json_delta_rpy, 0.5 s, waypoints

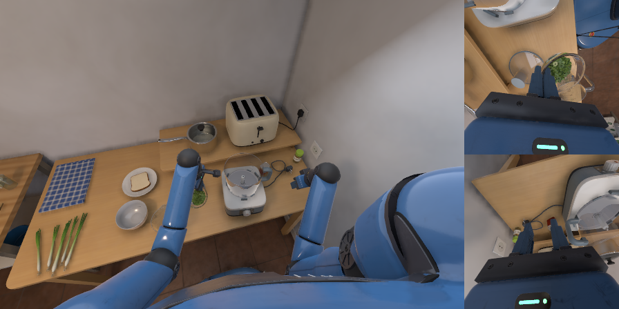R 409 -399 258, 34 0 -94, 1 100 0, 36. L 506 24 259, 6 -3 -100, -88 48 -7, 6. Base. Camera 103 -19 981, 59 -15 -79, -25 -97 0

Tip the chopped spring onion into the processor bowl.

{"right": {"position": {"x": -0.2, "y": 0.0, "z": 0.1}}, "left": {"position": {"x": 4.1, "y": -10.8, "z": 76.5}, "rotation": {"roll": -5.4, "pitch": -9.5, "yaw": -8.1}, "grip": 0.05}, "base": {"forward": -0.3, "left": 0.0, "turn_left": 0.0}}
